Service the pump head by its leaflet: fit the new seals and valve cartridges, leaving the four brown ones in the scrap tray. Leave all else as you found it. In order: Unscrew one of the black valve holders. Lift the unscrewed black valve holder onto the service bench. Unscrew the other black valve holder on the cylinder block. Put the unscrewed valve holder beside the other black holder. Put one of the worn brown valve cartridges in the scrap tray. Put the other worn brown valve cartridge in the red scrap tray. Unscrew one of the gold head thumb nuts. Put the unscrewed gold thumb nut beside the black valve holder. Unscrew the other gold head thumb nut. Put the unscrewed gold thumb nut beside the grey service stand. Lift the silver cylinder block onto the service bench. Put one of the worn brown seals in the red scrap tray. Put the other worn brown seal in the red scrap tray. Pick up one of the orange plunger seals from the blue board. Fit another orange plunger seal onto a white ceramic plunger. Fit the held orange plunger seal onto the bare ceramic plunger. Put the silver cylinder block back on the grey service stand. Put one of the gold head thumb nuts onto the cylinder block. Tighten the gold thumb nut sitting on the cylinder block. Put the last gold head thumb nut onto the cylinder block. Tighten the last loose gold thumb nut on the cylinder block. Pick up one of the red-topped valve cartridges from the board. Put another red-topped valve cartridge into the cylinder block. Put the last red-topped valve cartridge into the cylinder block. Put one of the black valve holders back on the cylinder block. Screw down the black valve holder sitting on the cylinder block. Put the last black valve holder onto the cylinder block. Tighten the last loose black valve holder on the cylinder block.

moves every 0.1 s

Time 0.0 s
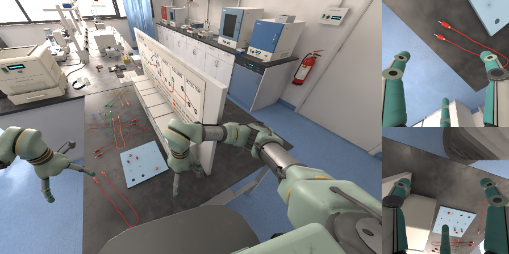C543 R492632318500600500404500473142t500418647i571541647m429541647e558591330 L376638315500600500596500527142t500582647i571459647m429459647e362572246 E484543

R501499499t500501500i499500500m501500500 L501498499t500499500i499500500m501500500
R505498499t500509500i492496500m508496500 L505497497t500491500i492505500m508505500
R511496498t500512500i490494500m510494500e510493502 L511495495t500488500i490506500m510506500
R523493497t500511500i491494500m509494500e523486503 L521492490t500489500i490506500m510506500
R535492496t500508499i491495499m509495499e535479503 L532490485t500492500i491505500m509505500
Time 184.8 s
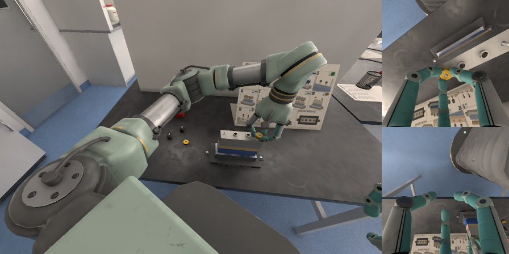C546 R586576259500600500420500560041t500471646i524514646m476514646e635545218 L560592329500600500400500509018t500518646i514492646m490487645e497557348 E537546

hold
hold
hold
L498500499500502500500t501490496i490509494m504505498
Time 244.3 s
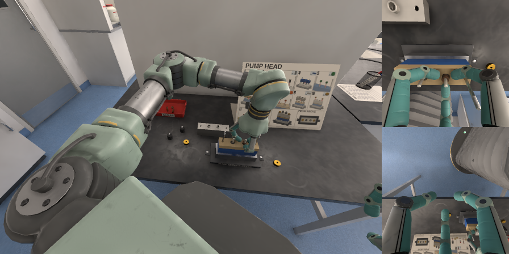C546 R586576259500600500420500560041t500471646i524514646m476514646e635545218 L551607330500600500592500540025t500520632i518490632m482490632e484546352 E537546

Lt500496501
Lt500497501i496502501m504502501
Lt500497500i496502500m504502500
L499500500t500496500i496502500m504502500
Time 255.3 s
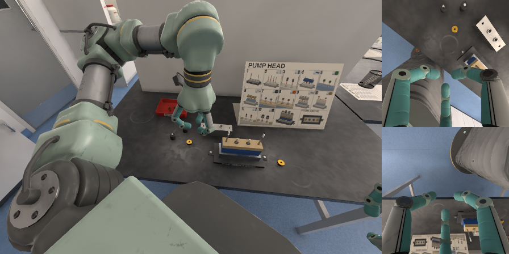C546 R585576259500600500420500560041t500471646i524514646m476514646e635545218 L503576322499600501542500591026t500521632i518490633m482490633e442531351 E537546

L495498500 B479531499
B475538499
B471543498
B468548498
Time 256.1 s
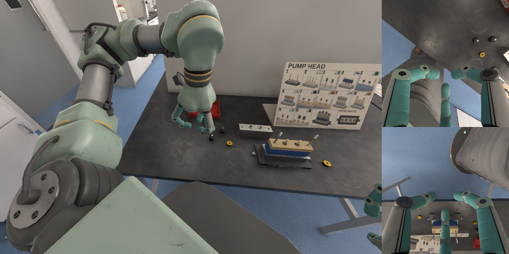C546 R586576259500600500420500560041t500471646i524514646m476514646e635545218 L503576322499600501542500591026t500521632i518490633m482490633e441531352 E537546

B459560498
B459560498
B460558498
B462556498
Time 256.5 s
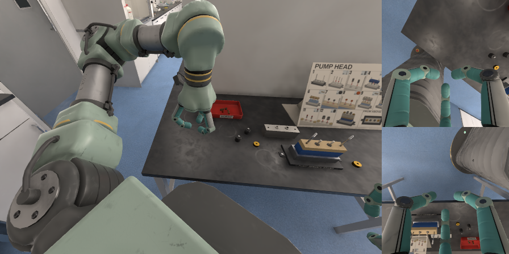C546 R586576259500600500420501560041t500471646i524514646m476514646e639545218 L504576322500600500542500591026t500521632i518490633m482490633e446531351 E537546

B464554498
B467550498
B470545498
B473540498
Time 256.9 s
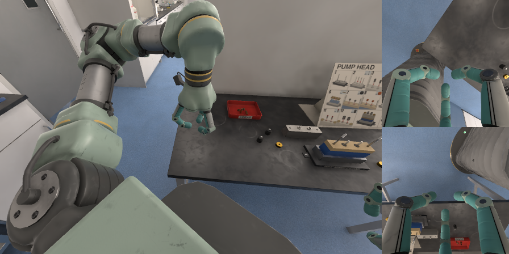C546 R586576259500600499420501560041t500471646i524514646m476514646e636545218 L504576322500600500542500591026t500521632i518490633m482490633e443531351 E537546

B477534498
B481527499
B486520500
B491513500
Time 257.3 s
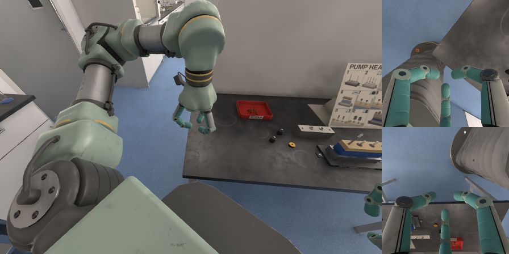C546 R587576259501600500420501560041t500471646i524514646m476514646e637545218 L504576322500600500542500591026t500521632i518490633m482490633e444531352 E537546

B496507499
B498504497
B497507493
B495513487
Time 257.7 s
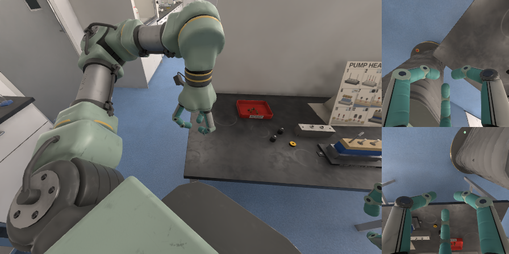C546 R586576259500600500420500560041t500471646i524514646m476514646e634545219 L503576322499600500542500591026t500521632i518490633m482490633e441531351 E537546

B494520480
B492527474
B489533469
B488538464
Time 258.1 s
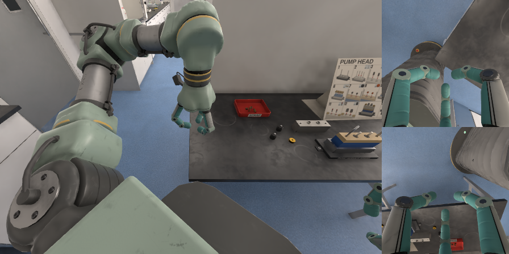C546 R586576259500600500420500560041t500471646i524514646m476514646e637545220 L503576322499600500542500591026t500521632i518490633m482490633e442531350 E537546

B487543458
B485548453
B484553448
B483558445
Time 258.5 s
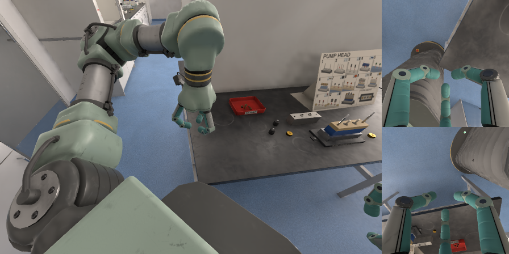C546 R586576259500600500420500560041t500471646i524514646m476514646e638545221 L504576322499600501542500591026t500521632i518490633m482490633e442531350 E537546

B482562441
B481564438
B481567435
B480569434
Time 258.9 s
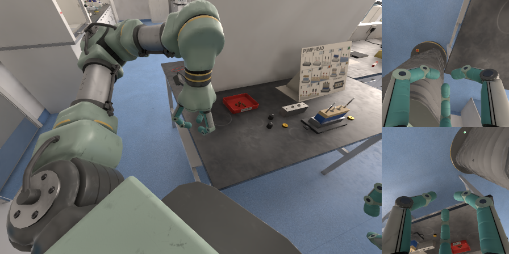C546 R586576259500600500420500560041t500471646i524514646m476514646e639545221 L504576322499600501542500591026t500521632i518490633m482490633e442531350 E537546

B480571432
B480572431
B480572430
B480572431
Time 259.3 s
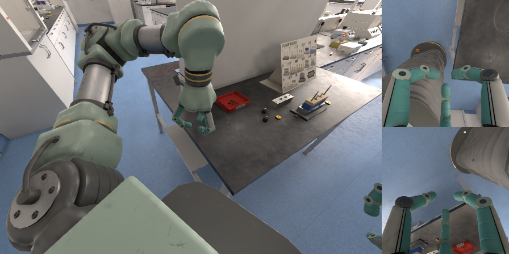C546 R586576259500600500420500560041t500471646i524514646m476514646e639545221 L504576322499600500542500591026t500521632i518490633m482490633e443531349 E537546

B480571432
B480570433
B480568435
B481565438
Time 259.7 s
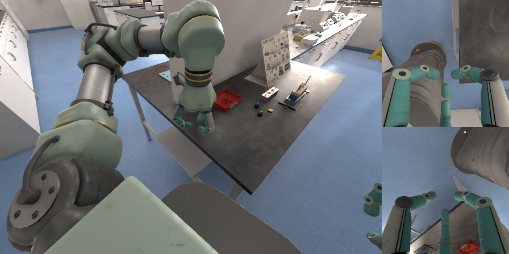C546 R586576259500600500420500560041t500471646i524514646m476514646e635545218 L504576322499600500542500591026t500521632i518490633m482490633e442531352 E537546

B482561441
B483558444
B484554448
B485550452
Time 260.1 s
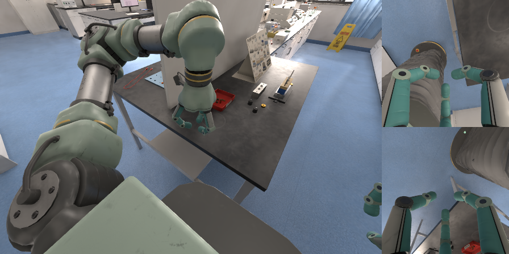C546 R586576259500600500420501560041t500471646i524514646m476514646e638545220 L504576322499600500542500591026t500521632i518490633m482490633e443531350 E537546

B487545457
B488539462
B489533468
B491527473
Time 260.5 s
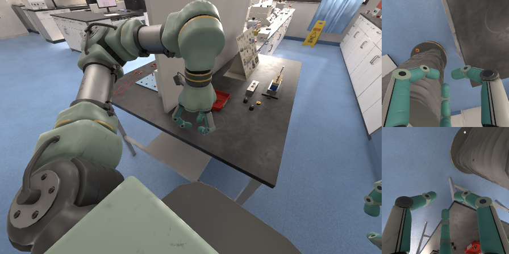C546 R586576259500600499420501560041t500471646i524514646m476514646e637545219 L504576322500600500542500591026t500521632i518490633m482490633e443531350 E537546

B493521479
B495515486
B497509492
hold
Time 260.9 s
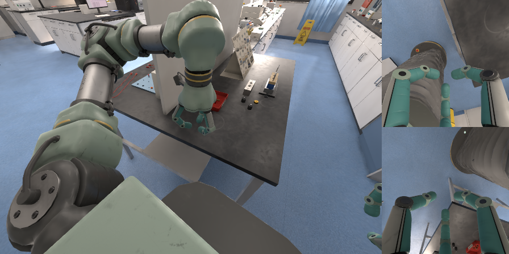C546 R586576259500600500420501560041t500471646i524514646m476514646e636545218 L504576322500600500542500591026t500521632i518490633m482490633e443531351 E537546

hold
hold
hold
hold
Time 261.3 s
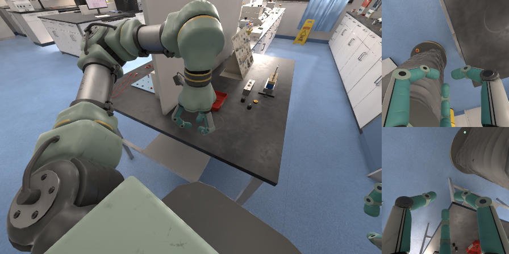C546 R586576259500600500420500560041t500471646i524514646m476514646e635545218 L504576322499600500542500591026t500521632i518490633m482490633e442531352 E537546

hold
hold
hold
hold
B500502499
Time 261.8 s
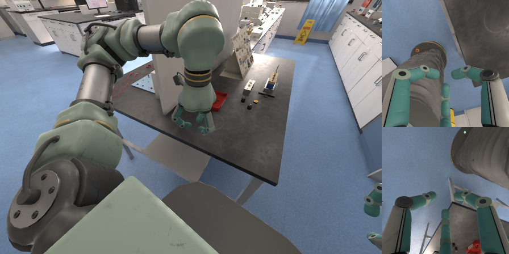C546 R586576259500600500420500560041t500471646i524514646m476514646e635545218 L504576322499600500542500591026t500521632i518490633m482490633e442531352 E537546

B499507497
B498514495
B497520493
B496526491
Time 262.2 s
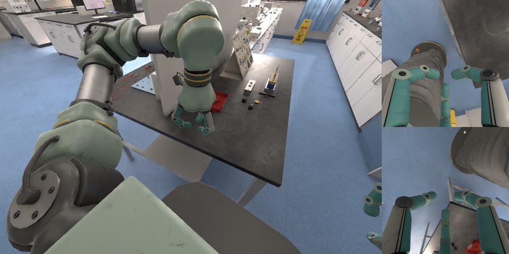C546 R586576259500600500420500560041t500471646i524514646m476514646e636545218 L503576322499600501542500591026t500521632i518490633m482490633e442531351 E537546

B495532489
B494537487
B493542485
B492548483
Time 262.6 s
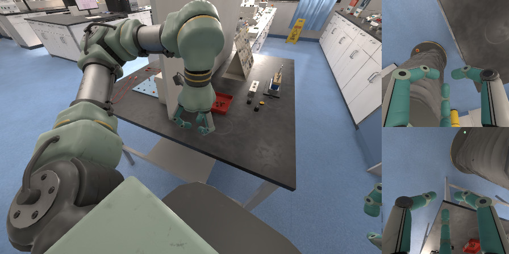C546 R586576259500600500420500560041t500471646i524514646m476514646e637545218 L504576322499600501542500591026t500521632i518490633m482490633e443531350 E537546

B492553482
B492557480
B491560479
B490564478
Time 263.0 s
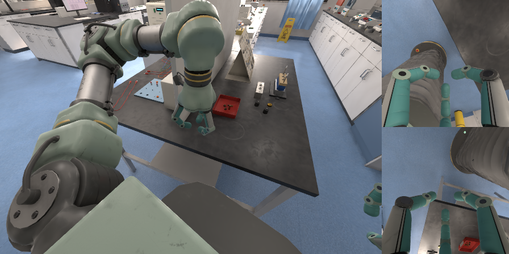C546 R586576259500600500420500560041t500471646i524514646m476514646e638545218 L504576322499600500542500591026t500521632i518490633m482490633e444531350 E537546

B490567477
B490569475
B490571475
B490573474
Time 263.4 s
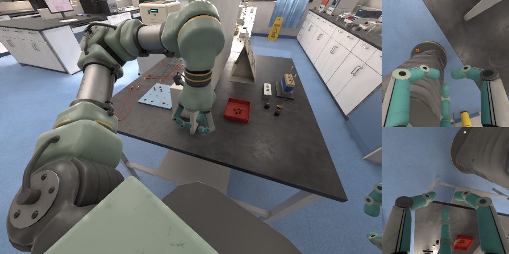C546 R586576259500600500420500560041t500471646i524514646m476514646e639545218 L504576322499600501542500591026t500521632i518490633m482490633e444531350 E537546

B490574474
B489574474
B489573474
B489573474
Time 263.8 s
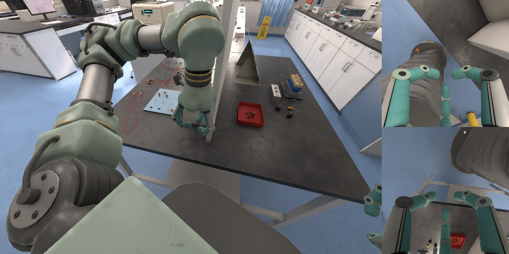C546 R586576259500600500420500560041t500471646i524514646m476514646e639545218 L504576322499600500542500591026t500521632i518490633m482490633e445531349 E537546

B490572475
B490570476
B490567476
B491565477
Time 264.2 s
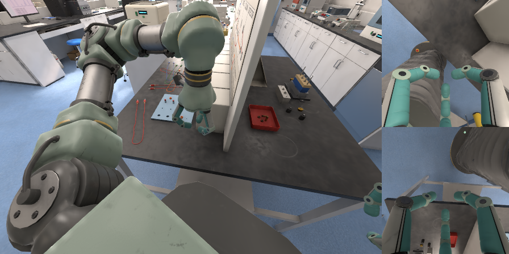C546 R586576259500600499420501560041t500471646i524514646m476514646e639545217 L504576322500600500542500591026t500521632i518490633m482490633e444531349 E537546

B491562478
B491558480
B492553481
B493548483
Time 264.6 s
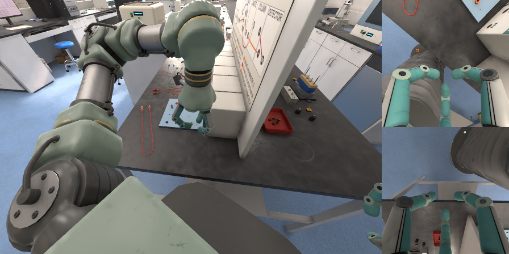C546 R586576259500600500420501560041t500471646i524514646m476514646e638545218 L504576322500600500542500591026t500521632i518490633m482490633e444531350 E537546

B493544484
B494539486
B495533488
B496527491
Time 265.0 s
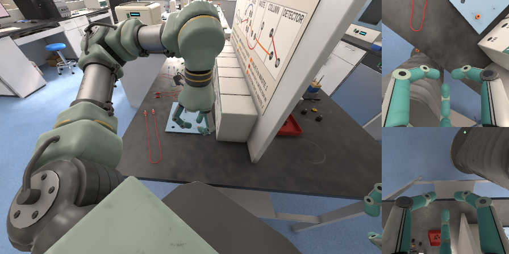C546 R586576259500600499420501560041t500471646i524514646m476514646e637545217 L504576322500600500542500591026t500521632i518490633m482490633e444531350 E537546

B496521493
B497515495
B499509497
hold
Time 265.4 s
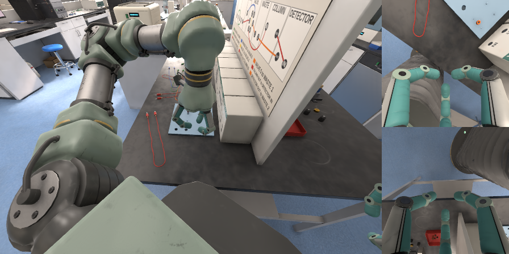C546 R586576259500600500420501560041t500471646i524514646m476514646e636545218 L504576322500600500542500591026t500521632i518490633m482490633e443531351 E537546

hold
hold
hold
hold
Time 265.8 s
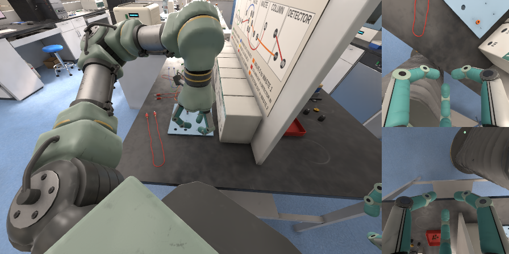C546 R586576259500600500420500560041t500471646i524514646m476514646e635545218 L504576322499600500542500591026t500521632i518490633m482490633e442531352 E537546

hold
hold
hold
L498501506500501500500m501500500
L497505514500503500500
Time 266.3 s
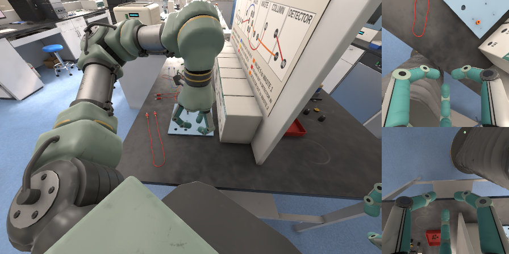C546 R586576259500600500420500560041t500471646i524514646m476514646e635545218 L504576322499600500542500591026t500521632i518490633m482490633e442531352 E537546

L494513528500506500500
L492520540500508500500
L490527554500510500500
L488532564500512500500
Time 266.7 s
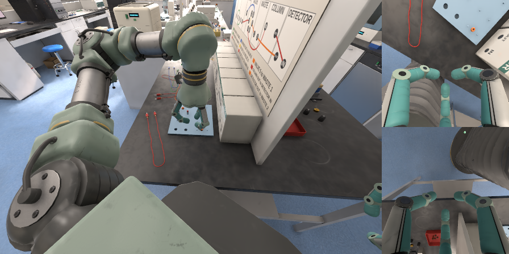C546 R586576259500600500420500560041t500471646i524514646m476514646e635545218 L502582334499600500549500587026t500521633i518490633m482490633e435535351 E537546

L487536570501513500500
L487538572501514500500
L486539572501514500500
L486538572501514500500
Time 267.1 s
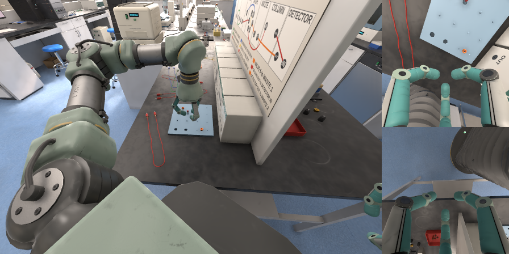C546 R586576259500600500420500560041t500471646i524514646m476514646e635545218 L498594357499600499561501579026t500521633i518490633m482490633e429541350 E537546

L486537573501514500500
L487536573502514500500
L488535573502514500500
L488535571502514499500
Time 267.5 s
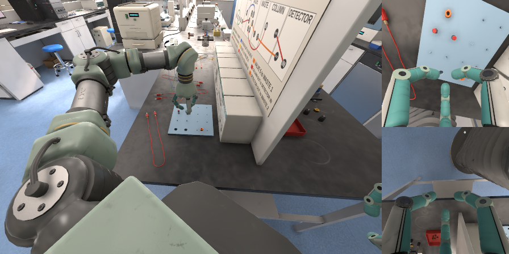C546 R586576259500600500420500560041t500471646i524514646m476514646e635545218 L494606380499600500573501569026t500521633i518490633m482490633e430546351 E537546

L488533567501513499500
L488531560501512499500
L491526548501510500500
L493521535502507500500
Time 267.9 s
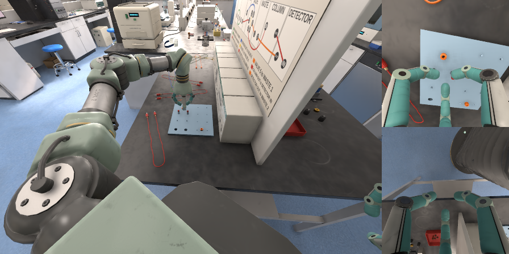C546 R586576259500600500420501560041t500471646i524514646m476514646e635545218 L490617401500600499581501558026t500521633i518490633m482490633e438550353 E537546

L496513520
L498506509501502500500
hold
L501499499
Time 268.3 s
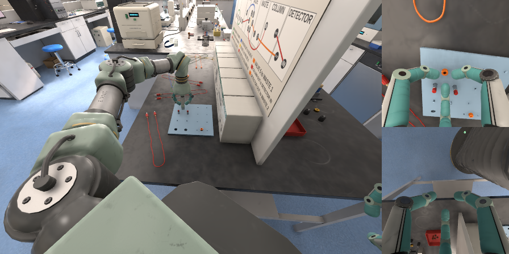C546 R586576259500600500420501560041t500471646i524514646m476514646e635545218 L489621406500600500583500555026t500521633i518490633m482490633e441552354 E537546

hold
hold
hold
L499500498
L498503498
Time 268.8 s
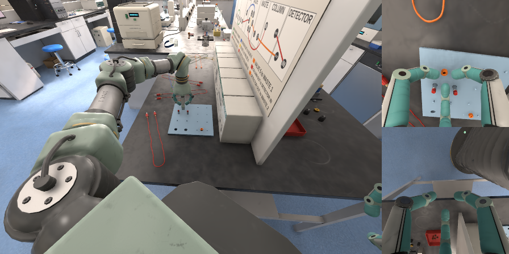C546 R586576259500600500420500560041t500471646i524514646m476514646e635545218 L489621406500600500584500555026t500521633i518490633m482490633e442552354 E537546

L498506497
L499508497
L500509498
L500509498
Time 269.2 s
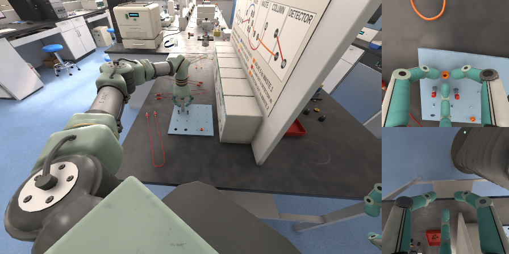C546 R586576259500600500420501560041t500471646i524514646m476514646e635545218 L488624406500600500583500555026t500521633i518490633m482490633e441554354 E537546

L500507498
L500506498
hold
hold
Lt500499500
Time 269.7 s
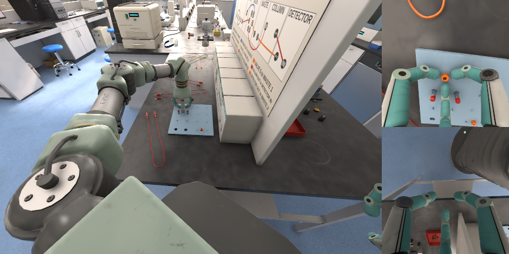C546 R586576259500600500420500560041t500471646i524514646m476514646e635545218 L489626406500600500583500555025t500521632i518490632m483490632e441555354 E537546

Li499500500
hold
Lm499500500
L499500500
L498500501
Lt500500501
Li500500501m500500501
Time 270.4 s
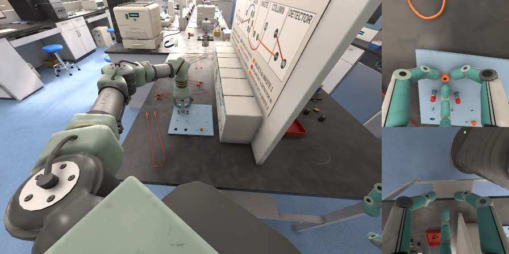C546 R586576259500600500420500560041t500471646i524514646m476514646e635545218 L488626406500600500584500555025t500520632i517490632m481490632e441555354 E537546

hold
Lt500501501
hold
L499500500i501500501
Lt500496500i497502500m504502500
Lt500495500i496503500
Lm505502500
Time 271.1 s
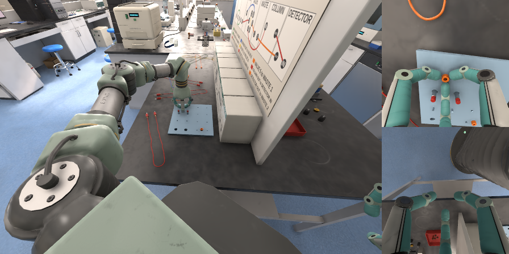C546 R586576259500600500420500560041t500471646i524514646m476514646e635545218 L488626406500600500583500555018t500516633i515491633m484491633e442555354 E537546

Lt500496500i496503500m505502500
L499500499t500496500i496503500m504502500
Li496502500m504503500
Lt500501500i499500500m500501500
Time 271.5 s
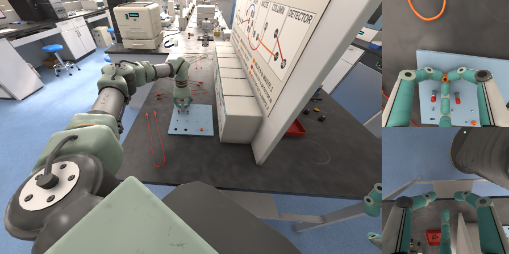C546 R586576259500600500420500560041t500471646i524514646m476514646e635545218 L488626406500600500583500555012t500513633i512493633m487493633e442555354 E537546

Lt500499499i497501498m503502498
hold
L500499499i498501498
L500497499t500499499m502501499
